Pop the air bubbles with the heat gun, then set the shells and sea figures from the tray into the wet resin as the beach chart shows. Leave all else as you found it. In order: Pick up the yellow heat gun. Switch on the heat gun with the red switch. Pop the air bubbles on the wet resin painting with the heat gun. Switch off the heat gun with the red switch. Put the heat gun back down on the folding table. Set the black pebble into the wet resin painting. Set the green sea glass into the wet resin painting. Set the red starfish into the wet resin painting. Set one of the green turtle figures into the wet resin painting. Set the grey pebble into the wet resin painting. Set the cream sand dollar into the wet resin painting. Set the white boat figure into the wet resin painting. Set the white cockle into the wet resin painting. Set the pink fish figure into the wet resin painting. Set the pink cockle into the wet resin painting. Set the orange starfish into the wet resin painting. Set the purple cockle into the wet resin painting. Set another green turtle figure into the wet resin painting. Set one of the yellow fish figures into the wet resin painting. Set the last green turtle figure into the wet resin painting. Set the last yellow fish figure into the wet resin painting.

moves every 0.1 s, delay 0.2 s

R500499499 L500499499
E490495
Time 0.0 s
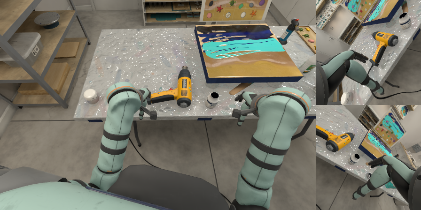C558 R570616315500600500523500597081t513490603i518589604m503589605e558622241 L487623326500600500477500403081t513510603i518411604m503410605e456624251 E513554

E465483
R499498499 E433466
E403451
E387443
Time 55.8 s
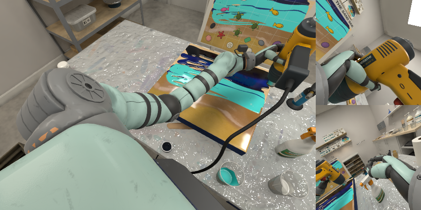C557 R607585259481526595598499520000t527565579i524592602m505534554e584592142 L606584343567471432431507428066t509501605i516419606m502426607e502604312 E548555

L472496498497502502500e473509509
L470497509497501502500
L470497517497499502500
L470499521
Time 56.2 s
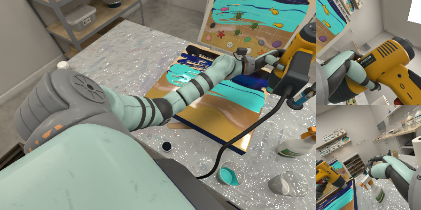C557 R607585259481526595598499520000t527565579i524592602m505534554e584592142 L598583338565471430427503432066t509501605i516419606m502426607e491610314 E548555

L471500521498499501500
L471498520498498501500
L470498520497498501500
L471497519498498501500t516463498
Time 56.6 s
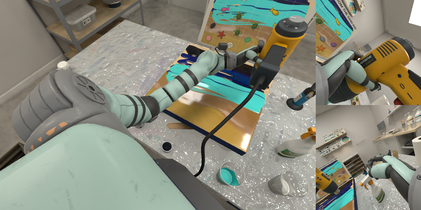C557 R607585259481526595598499520000t527565579i524592602m505534554e584592142 L588584345566471431428502430066t509501605i516419606m502426607e484611316 E548555

L473497519498498501500
L473497519498498502500
L473497520498498502500
L473498520
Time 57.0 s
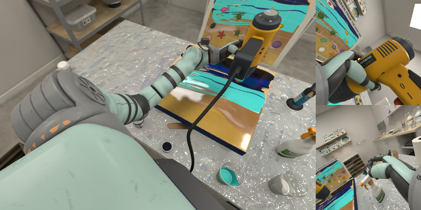C557 R607585259481526595598499520000t527565579i524592602m505534554e584592142 L574584356569470434431501428066t510501605i516419606m502426607e473612320 E548555

L473497520497498501500
L472497520497496501500
L471498520498494501500
L470497519498493501500
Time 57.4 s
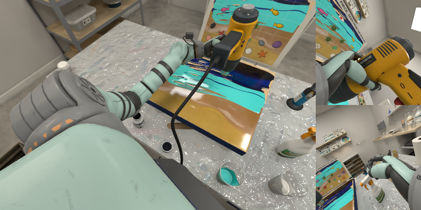C557 R607585259481526595598499520000t527565579i524592602m505534554e584592142 L562584365571470437433499425066t510501605i516419606m502426607e466611322 E548555

L470497518498493501500
L472497518498493501500
L473497518498493501500
L474497518498493501500
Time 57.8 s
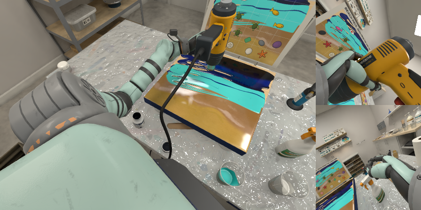C557 R607585259481526595598499520000t527565579i524592602m505534554e584592142 L551584373577470444440499420066t510501605i516419606m502426607e460611321 E548555

L474497517498493501500
L473498517498493502500
L473497517498493501500
L472497517498493501500
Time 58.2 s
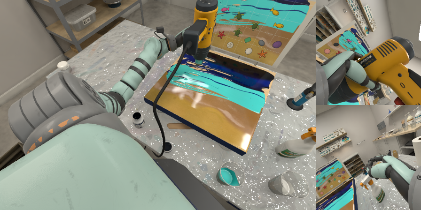C557 R607585259481526595598499520000t527565579i524592602m505534554e585592142 L538584383583470453451498413066t510501605i516419606m502426607e452610321 E548555

L472496518498493501500
L472496518498493501500
L473497518498493501500
L473496517498493501500
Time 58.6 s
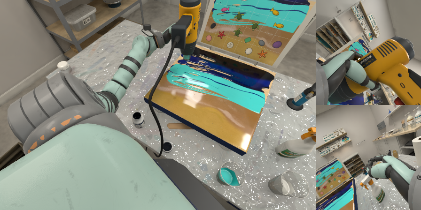C557 R607585259481526595598499520000t527565579i524592602m505534554e585592142 L526584392588470463460497408066t510501605i516419606m502426607e448609321 E548555

L473496517498493501500
L472497517498493500500
L472497518498493500500
L473497519498493501500
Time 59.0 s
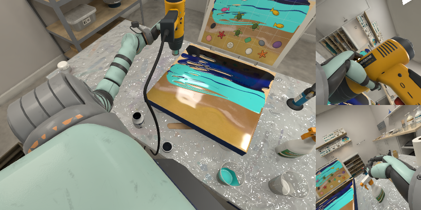C557 R607585259481526595598499520000t527565579i524592602m505534554e585592142 L514584401591471472470497405066t510501605i516419606m502426607e444608322 E548555

L475497518498493501500
L485497510
L496496502
hold
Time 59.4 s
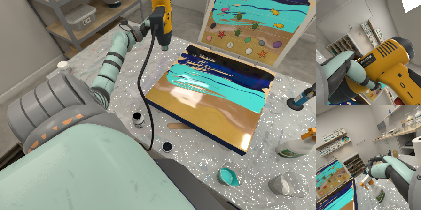C557 R608585259481526595598499520000t527565579i524592602m505534554e585592142 L502584410594470481479497402066t511501605i516419606m502426607e442605324 E548555

hold
hold
hold
hold
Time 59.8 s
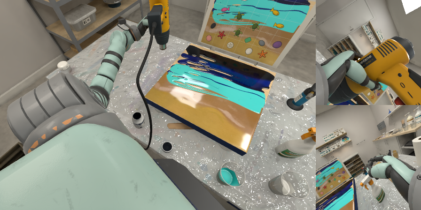C557 R608585259481526595598499520000t527565579i524592602m505534554e585592142 L502584410594471481479497402066t511501605i516419606m502426607e442605324 E548555

hold
L493497486498502502500
L488497474498504502500
L492496468498506501500
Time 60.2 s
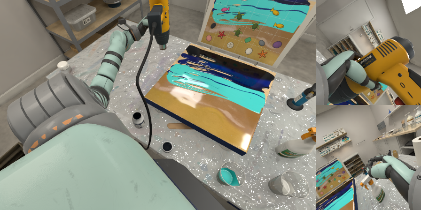C557 R608585259481526595598499520000t527565579i524592602m505534554e585592142 L502584410594471481479497402066t511501605i516419606m502426607e442605324 E548555

L501496467497508501500
L513497470498508501500
L522497474499508500500
L528497477499508500500
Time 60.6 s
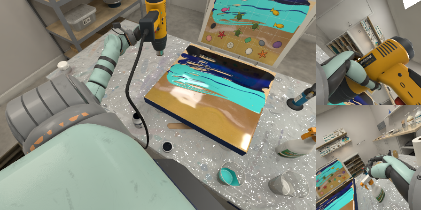C557 R608584259481526595598499520000t527565579i524592602m505534554e585592142 L499584398592472474471495404066t511501605i516419606m502426607e434607317 E548555

L529496478499507500500
L528497478498507500500t513463497m501517496
L527497478498507500500
L528497479499507500500
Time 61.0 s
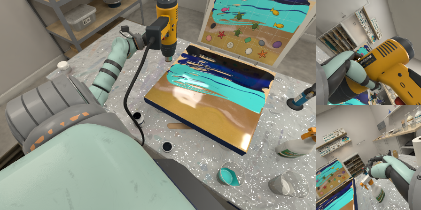C557 R608585259481526595598499520000t527565579i524592602m505534554e585592142 L512584386588472462460496409066t511501605i516419606m502426607e437610314 E548555

L528497481499507500500
L528497480499507500500
L527496480499507501500
L526496480498507501500
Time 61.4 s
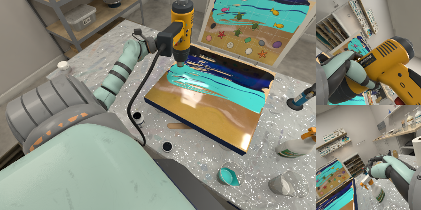C557 R608585259481526595598499520000t527565579i524592602m505534554e585592142 L523584379584471454451497413066t511501605i516419606m502426607e441612315 E548555

L526497480498507501500
L526497479499507501500
L526497479499507500500
L526497480499507501500
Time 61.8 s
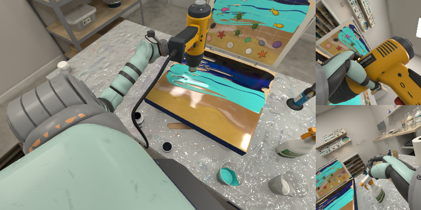C557 R607585259481526595598499520000t527565579i524592602m505534554e585592142 L535584370578471445442497419066t511501605i516419606m502426607e446612316 E548555

L526497480499507501500
L526498479499507501500
L526498478499506501500
L527497478499505501500
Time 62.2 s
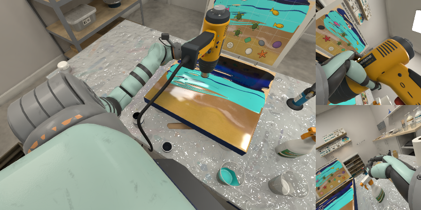C557 R607585259481526595598499520000t527565579i524592602m505534554e585592142 L548584360570471435432498427066t511501605i516419606m502426607e455613317 E548555

L527497480499503501500
L527497480499502502500
L527498480
L527497480499501501500
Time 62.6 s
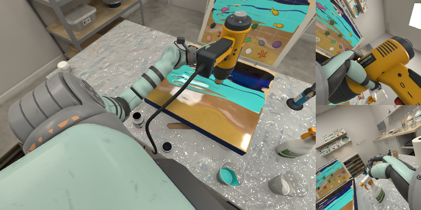C557 R607585259481526595598499520000t527565579i524592602m505534554e584592142 L558584352566471430427499432066t511501605i516419606m502426607e460614317 E548555

L526497480498502501500
L526497480
L526498480499501501500t512464498
L526497480500501501500
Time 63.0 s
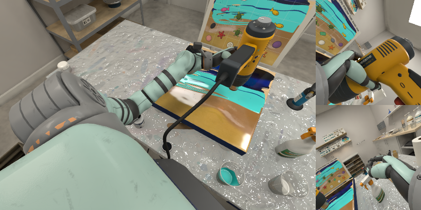C557 R607585259481526595598499520000t527565579i524592602m505534554e584592142 L572584342563471428425498434066t511500605i516419606m502426607e470615315 E548555

L526497480499501502500
L526497480499502502500
L526498479
L522498478498502501500
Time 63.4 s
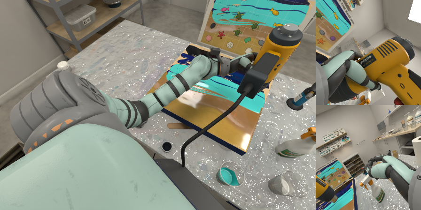C557 R607585259481526595598499520000t527565579i524592602m505534554e584592142 L584584333561471427423499436066t510501605i516419606m502425607e479614313 E548555

L517497476498503502500e511497500
L506497475498504503500
L493497477497506503500
L480497487497505502500
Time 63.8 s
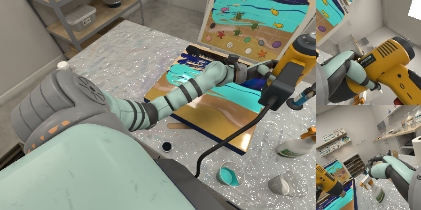C557 R607585259481526595598500520000t527565579i524592602m505534554e584592142 L593584323558471424420498440066t509501605i517419606m502425607e484614311 E548555

L471497499497504502500
L468497510498502502500
L470498517498499501500
L471498520498498501500t515463497i498518501
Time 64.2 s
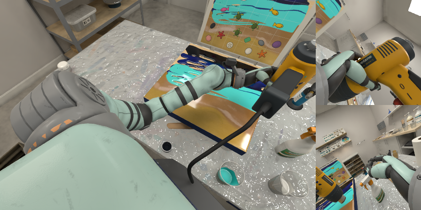C557 R607585259481526595598499520000t527565579i524592602m505534554e584592142 L584584319554470421417496445066t509501605i517419606m502425607e475615313 E548555

L471498520
L471498520499498501500
L471497519499498501500
L471497519499498502500
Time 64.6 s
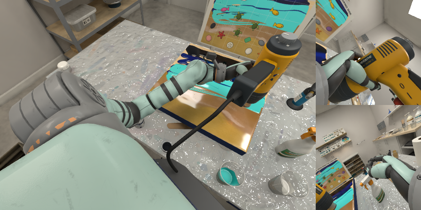C557 R607585259481526595598499520000t527565579i524592602m505534554e584592142 L572584328555470422418495443064t510500605i516421606m502425607e465616314 E548555

L470497520499498502500i499517502m501519496
L470497519498498501500
L470498518498498501500
L471498519499498501500
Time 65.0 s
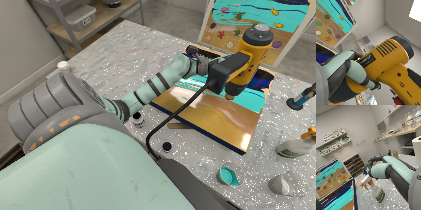C557 R607585259481526595598499520000t527565579i524592602m505534554e584592142 L560584336558470424420495441065t510499605i516419606m502425607e456615316 E548555

L472498519499498501500
L471498519498496502500
L471497519498493502500
L471496519499492501500t513465498i499519502
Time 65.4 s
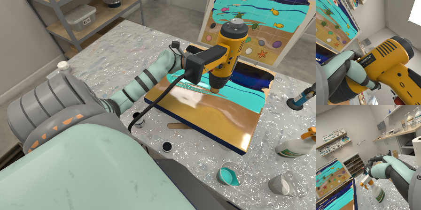C557 R607585259481526595598499520000t527565579i524592602m505534554e585592142 L548584345561470426422494438065t510500605i516418606m502425607e448613316 E548555

L471496518499493501500
L471496518499493502500
L471496518499492502500
L471496519499492501500
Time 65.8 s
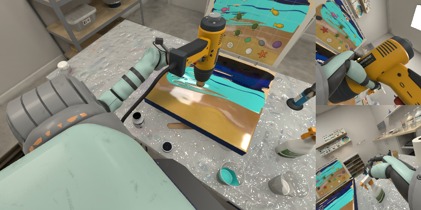C557 R607585259481526595598499520000t527565579i524592602m505534554e585592142 L536584354569470434429494430066t510500605i516419606m502425607e440612314 E548555

L471497519498492501500
L472497518498492502500
L472497518499493502500
L472497518499493501500
